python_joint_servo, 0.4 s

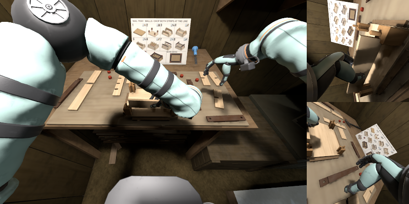R joints 63 76 -30 111 109 -89 45, 516 -251 184, 0 0 -100, 87 50 0, 66, tips 13 0 104, 20 79 105, 6 78 105. L joints 127 17 -106 102 119 -117 137, 442 8 100, 3 59 -81, -100 -3 -7, 4, tips 13 -29 104, 20 -45 106, 5 -46 105. Torso joints 225. Base. Head 1 42. Camera 153 -2 464, 64 1 -77, 1 -100 0
right.servo_j([1.098, 1.318, -0.531, 1.933, 1.909, -1.555, 0.777])
right.gripper.move(0.066)
right.move_thumb(0.013, 0.000, 0.104)
right.move_index(0.020, 0.079, 0.105)
right.move_middle(0.006, 0.078, 0.105)
left.servo_j([2.219, 0.292, -1.852, 1.785, 2.080, -2.036, 2.397])
left.gripper.move(0.004)
left.move_thumb(0.013, -0.029, 0.104)
left.move_index(0.020, -0.045, 0.106)
left.move_middle(0.005, -0.046, 0.105)
torso.move(0.225)
base.move(0.000, 0.000, 0.000)
head.move(0.009, 0.733)

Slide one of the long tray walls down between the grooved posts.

right.move_index(0.020, 0.078, 0.105)
left.servo_j([2.206, 0.305, -1.851, 1.800, 2.054, -2.018, 2.406])
left.gripper.move(0.000)
left.move_thumb(0.015, -0.046, 0.098)
left.move_index(0.017, -0.034, 0.101)
left.move_middle(0.004, -0.039, 0.101)
head.move(0.011, 0.733)
